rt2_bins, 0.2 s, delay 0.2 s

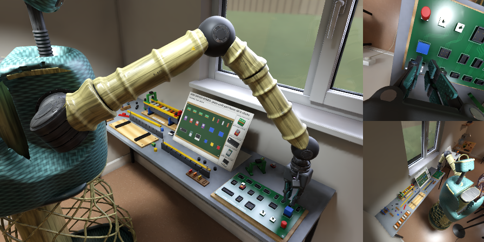R 815 -441 805, 1 0 -100, -38 92 0, 17. Base. Camera 166 -936 1515, 32 82 -47, 93 -37 -1

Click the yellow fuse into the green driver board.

0 105 152 139 128 128 128 216 128 128 128
